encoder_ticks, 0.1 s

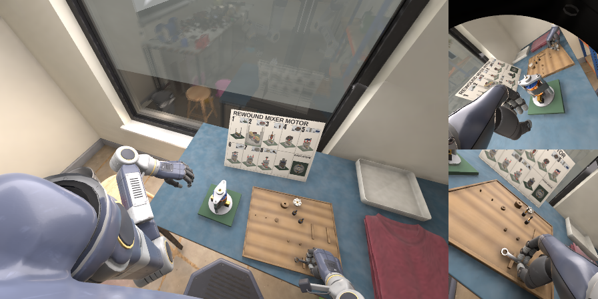R joints 17 -36 8 109 31 -44 -44, 274 -247 24, -1 0 -100, 100 10 -1, 5, tips 17 41 120, 23 61 123, 6 61 122, -10 40 63, -21 39 56. L joints 48 8 -2 99 52 -114 -89, 350 285 154, 10 -18 -98, -46 87 -21, 19, tips 15 -30 125, 21 -64 125, 4 -65 126, -12 -65 122, -28 -67 109. Torso joints 708. Base. Camera 104 26 764, 60 22 -77, 34 -94 0
2236,1637,2142,3293,2399,1548,1545,5,17,41,120,23,61,123,6,61,122,-10,40,63,-21,39,56,2594,2135,2025,3175,2641,750,1037,19,15,-30,125,21,-64,125,4,-65,126,-12,-65,122,-28,-67,109,708,0,0,2048

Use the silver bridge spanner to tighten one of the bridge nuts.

2236,1637,2143,3294,2400,1547,1545,0,17,47,119,22,55,122,6,57,122,-10,40,60,-21,39,55,2593,2136,2024,3175,2641,750,1038,19,15,-30,125,21,-64,125,4,-64,126,-12,-66,122,-27,-67,109,708,0,0,2048
